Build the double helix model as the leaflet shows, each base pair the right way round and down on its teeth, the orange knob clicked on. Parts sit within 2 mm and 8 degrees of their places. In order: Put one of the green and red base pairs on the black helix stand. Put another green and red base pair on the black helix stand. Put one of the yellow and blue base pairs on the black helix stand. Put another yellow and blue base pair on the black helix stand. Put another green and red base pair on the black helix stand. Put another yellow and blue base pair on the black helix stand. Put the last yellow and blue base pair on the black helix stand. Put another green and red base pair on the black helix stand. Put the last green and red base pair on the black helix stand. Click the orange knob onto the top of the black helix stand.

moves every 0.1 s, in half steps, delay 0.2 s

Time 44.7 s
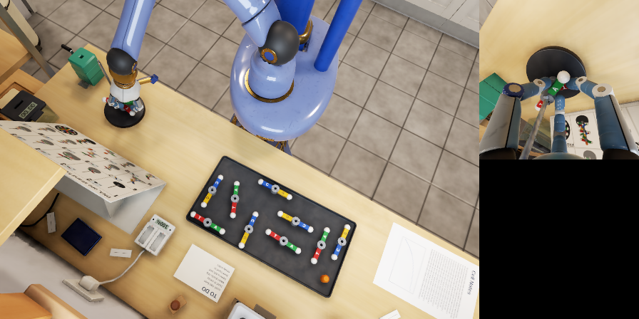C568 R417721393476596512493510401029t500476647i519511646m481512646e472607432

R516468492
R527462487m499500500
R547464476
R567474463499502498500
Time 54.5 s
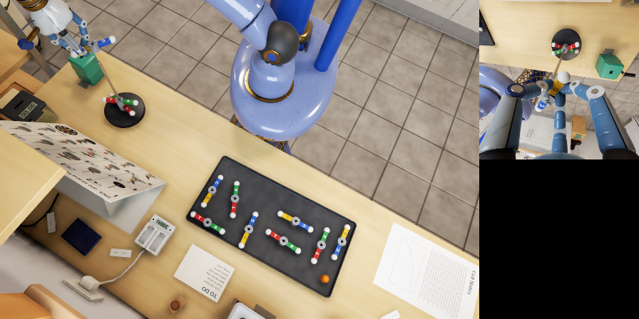C568 R404661395524597504447509584009t500482645i507506642m493506642e465611422

Rt500519490
Rt500520489m497490499
hold
hold
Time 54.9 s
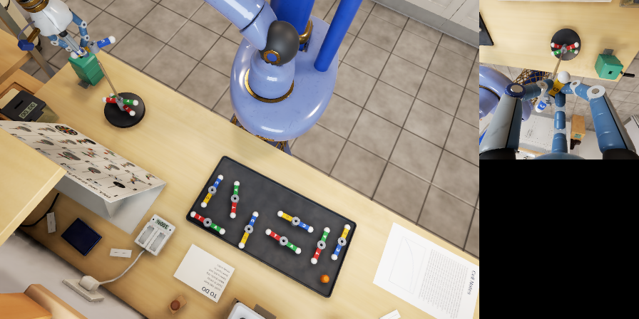C568 R404661395524597505447509584009t500482645i508506642m493506642e465611422

R499504496499500503500
R499510491
R501516490499500503500t500513495i493494495m507494495
R498522489501500504500
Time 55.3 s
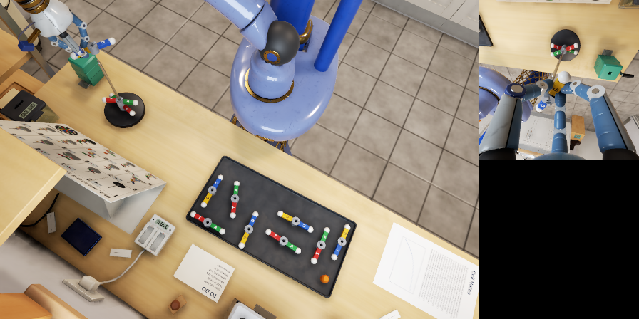C568 R404662394523597505447508584009t500482645i508506642m493507642e465611422

R498520494
R499520496
R499520498
R499518498
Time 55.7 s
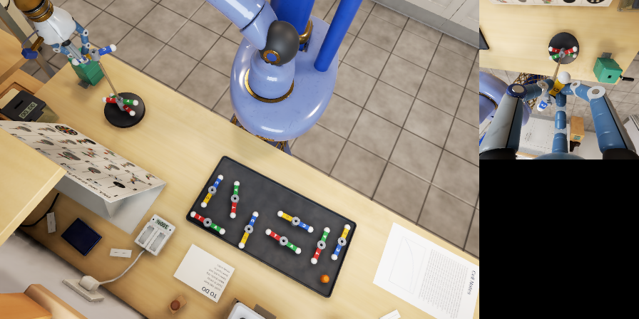C568 R404667393521598505447507584009t500482646i507507642m494508642e465612423

R499514498
R496512498
R496510498
R499508498
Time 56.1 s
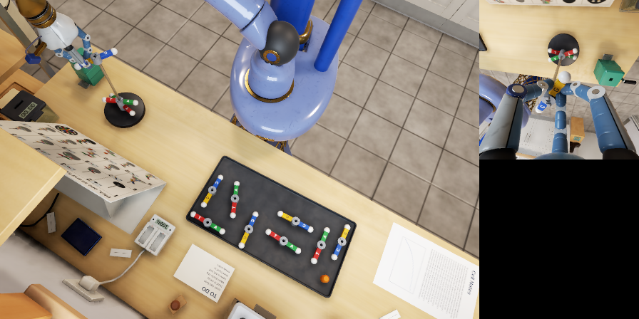C568 R403670392521598505447507584009t500482646i507507642m494507642e464613423

R500508500t500514493i492491494m507492494
R501508502t500516491i489490491m509490492
R501510502t500518490i487489490m512489490
R504510502t500513493i494492495m506493495
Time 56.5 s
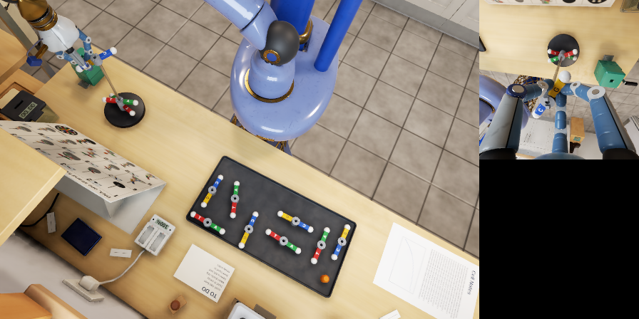C568 R403672392521598505447507584008t500483646i506507642m494507641e464613424

Rt500512494i495493496m505493496
hold
hold
hold
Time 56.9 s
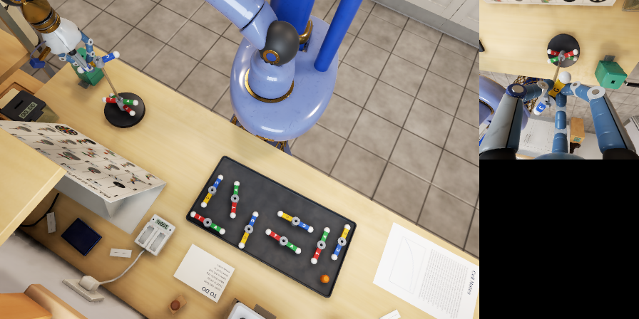C568 R404673392521598505447507584009t500483645i506508642m494508641e465613425

hold
R498510501
R498522501
R499540503
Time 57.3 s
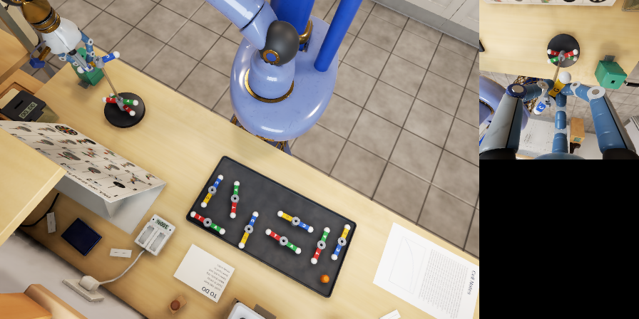C568 R404674392521598505447507584009t500483645i506508642m494507642e465614425

R499558503
R498582501t500514493i494490494m508492494
R499592498t500510496i492494495m508494495
R501592497t500507497i490495495m509495495
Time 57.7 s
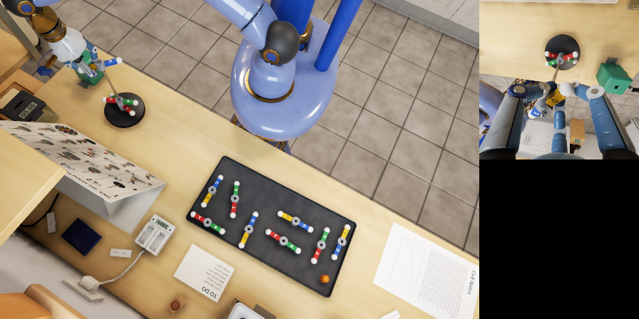C568 R403686393521598505447507584000t500491641i506503640m494503640e463618427

R499590498t500509496i488494493m512494493
R500586500t500495505i505504506m495504506
R499576503t500493504i507505505m493505505
R500558500t500503499i495498498m504498498
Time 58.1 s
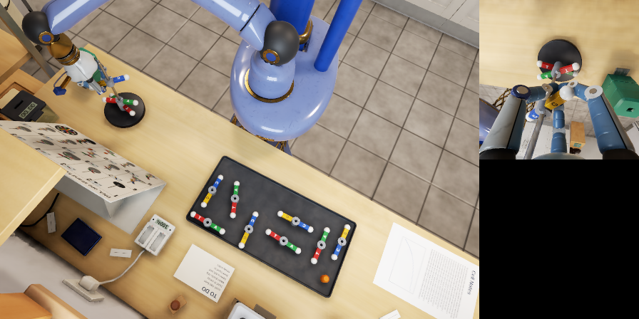C568 R403706393521598505447507584000t500491643i507503642m494503642e460626429

R499540498t500515492i482490488m517490488
R499524498t500518490i478488485m521487485
R500516500t500508496i488494493m512494493
R503510501t500502499i496498498m504498498
